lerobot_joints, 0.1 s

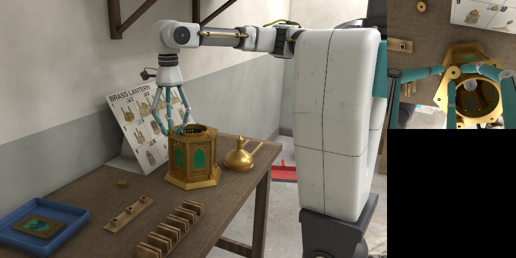R joints 92 48 -86 113 92 -94 167, 551 -186 176, -1 0 -100, -19 -98 0, 30, tips 0 -21 199, 19 14 200, -18 10 199. Torso joints 352. Base. Camera -82 499 511, 59 -74 -33, -79 -62 -1
{"j1.pos": 92.3, "j2.pos": 47.6, "j3.pos": -85.7, "j4.pos": 113.1, "j5.pos": 92.3, "j6.pos": -94.3, "j7.pos": 166.5, "grip.pos": 17, "thumb_x.pos": 0.0, "thumb_y.pos": -20.7, "thumb_z.pos": 199.0, "index_x.pos": 19.1, "index_y.pos": 14.0, "index_z.pos": 199.8, "middle_x.pos": -17.7, "middle_y.pos": 10.2, "middle_z.pos": 199.5, "t1.pos": 352.2, "forward.pos": 0.0, "left.pos": 0.0, "turn_left.pos": 0.0}

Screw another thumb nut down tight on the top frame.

{"j1.pos": 92.5, "j2.pos": 47.4, "j3.pos": -85.8, "j4.pos": 113.1, "j5.pos": 92.0, "j6.pos": -94.4, "j7.pos": 165.7, "grip.pos": 17, "thumb_x.pos": 0.0, "thumb_y.pos": -20.5, "thumb_z.pos": 199.0, "index_x.pos": 18.6, "index_y.pos": 10.9, "index_z.pos": 199.8, "middle_x.pos": -18.3, "middle_y.pos": 10.7, "middle_z.pos": 199.4, "t1.pos": 352.2, "forward.pos": -0.1, "left.pos": 0.0, "turn_left.pos": 0.0}
